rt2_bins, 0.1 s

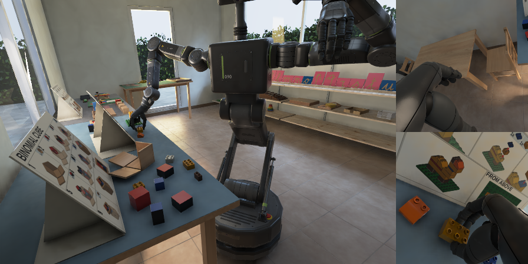R 216 -562 765, 0 0 -100, 71 -71 0, 25, tips 15 26 124, 24 67 125, 5 67 125, -10 40 61, -21 40 55. L 375 340 1128, 0 0 -100, -100 0 0, 96, tips 15 12 123, 21 -106 124, 4 -106 125, -13 -107 122, -28 -104 102. Base. Camera 1079 309 1146, -82 -45 -34, -46 89 -6

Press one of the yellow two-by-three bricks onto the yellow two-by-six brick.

0 122 119 135 128 128 130 227 128 128 128 128 128 128 128 128 128 128 128 128 128 128 128 128 128 128 128 128 128 0 128 128 128 128 128 128 128 128 128 128 128 128 128 128 128 128 128 128
